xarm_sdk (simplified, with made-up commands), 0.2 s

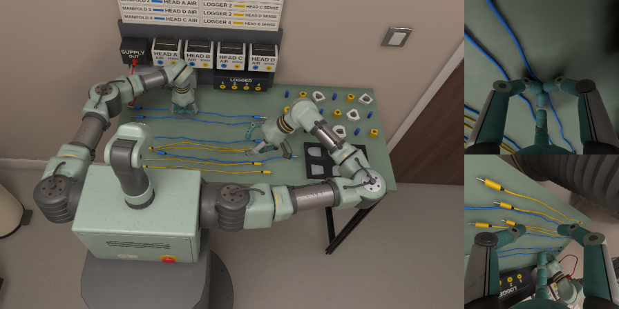R 352 -292 1000, 0 55 -84, 0 84 55, 59, tips 0 -37 147, 32 19 147, -32 19 146. L 600 -25 861, 7 0 -100, 99 9 7, 3, tips 0 11 134, 6 -4 133, -8 -5 133. Base. Camera -339 -192 2035, 53 -2 -85, 3 -100 5
right.set_servo_cartesian([351.9, -292.3, 1000.5, 146.9, 0.2, -180.0])
right.set_gripper_position(352)
right.move_thumb(0.0, -37.5, 146.7)
right.move_index(32.2, 19.0, 146.7)
right.move_middle(-32.4, 18.8, 146.5)
left.set_servo_cartesian([599.7, -25.1, 860.6, 176.2, 0.4, 95.3])
left.set_gripper_position(19)
left.move_thumb(0.0, 11.4, 133.7)
left.move_index(6.3, -4.0, 133.4)
left.move_middle(-8.4, -5.2, 133.5)
base.move(0.0, 0.0, 0.0)

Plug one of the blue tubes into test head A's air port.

right.set_servo_cartesian([352.1, -292.2, 1000.5, 147.0, 0.2, -180.0])
right.move_thumb(0.0, -37.6, 146.7)
right.move_index(32.2, 19.1, 146.6)
right.move_middle(-32.5, 18.9, 146.4)
left.set_servo_cartesian([600.0, -24.6, 858.0, 176.3, 0.4, 95.3])
left.set_gripper_position(0)
left.move_thumb(0.0, 10.4, 132.5)
left.move_index(1.3, -1.0, 132.4)
left.move_middle(-9.5, -5.1, 133.3)
